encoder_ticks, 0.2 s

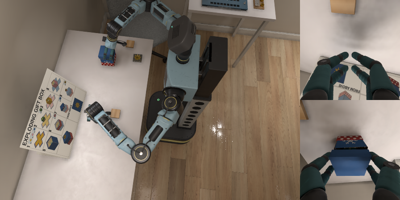R joints 88 47 -81 112 79 -87 -27, 494 -144 903, 27 7 -96, -2 100 7, 81, tips 19 -48 131, 19 49 131, -19 49 132, -19 -48 131. L joints 71 68 -68 109 82 -76 -44, 514 268 872, 30 -19 -94, -7 97 -22, 6, tips 19 11 131, 19 -11 131, -19 -12 131, -19 11 131. Torso joints 588. Base. Camera 160 630 2118, 3 -37 -93, -99 -13 2
3048,2587,1130,3320,2948,1057,1740,81,19,-48,131,19,49,131,-19,49,132,-19,-48,131,2861,2820,1276,3289,2984,1181,1542,6,19,11,131,19,-11,131,-19,-12,131,-19,11,131,588,0,0,2048

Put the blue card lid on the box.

3047,2588,1129,3323,2947,1058,1742,66,19,-41,132,19,36,132,-19,38,132,-19,-36,132,2861,2820,1276,3289,2984,1181,1542,6,19,11,131,19,-11,131,-19,-11,131,-19,11,131,588,0,0,2048
